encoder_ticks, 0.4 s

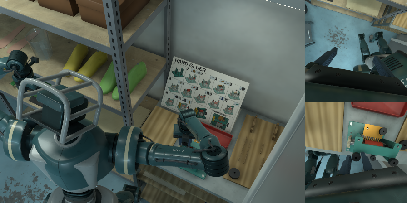R joints 35 114 -54 134 -86 66 -156, 248 -417 163, 0 0 -100, 4 -100 0, 30. L joints 130 60 -75 128 -40 113 -118, 229 221 432, 0 0 -100, -34 -94 0, 110. Torso joints 381. Base. Camera -504 -402 1421, 61 11 -79, 14 -99 -2
2450,3348,1438,3576,1066,2793,272,30,3530,2730,1196,3505,1598,3329,704,110,381,0,0,2048

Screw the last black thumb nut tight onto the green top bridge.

2452,3351,1434,3575,1069,2787,265,20,3530,2730,1196,3505,1598,3329,704,110,381,0,0,2048
